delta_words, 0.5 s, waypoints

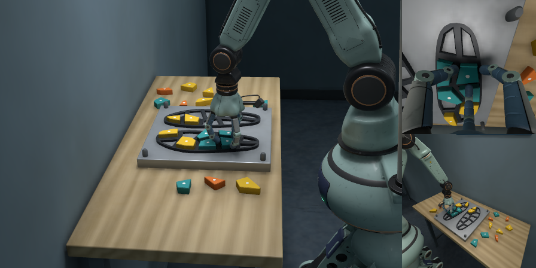R 50 725 1319, 0 100 1, -57 1 -82, 45, tips 0 -31 146, 26 16 146, -26 15 146. Base. Camera 784, -2 47 88, 100 4 0

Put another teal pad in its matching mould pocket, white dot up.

R left 25 up 14 near 34 cw 10 close 7t500502500i498498499m502499500 B500500500
